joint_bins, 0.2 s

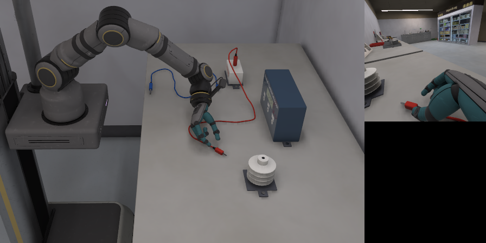R joints 23 44 29 95 98 -82 18, 526 -185 33, 53 -56 -64, -72 -69 0, 15, tips 12 20 104, 13 59 106, 6 36 62. Torso joints 492. Base. Camera 400 -1122 791, 3 80 -59, 100 -3 1

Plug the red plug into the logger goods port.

127 137 124 121 124 131 129 36 129 129 128 128 125 127 128 128 128 128 128 128 128
